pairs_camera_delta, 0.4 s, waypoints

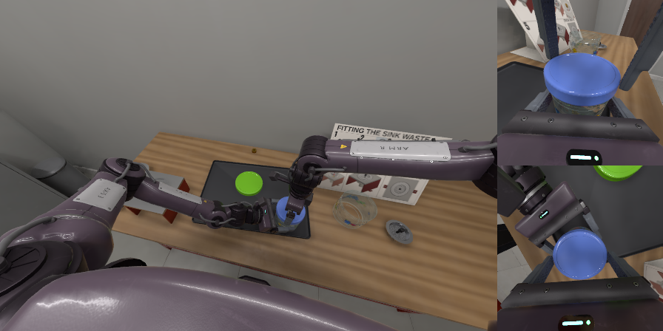R 156 155 606, 0 64 77, 39 -71 59, 105. L 152 197 655, 93 12 34, 13 77 -63, 97. Base. Camera 682, 0 -64 -77

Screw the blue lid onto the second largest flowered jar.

R: position x=+0 y=+7 z=+8 grip=-9 | L: position x=+0 y=+1 z=+0 rotation rx=+0.1 ry=+0.0 rz=+0.0 grip=-10 | base forward=+0 left=+0 turn_left=+0.0
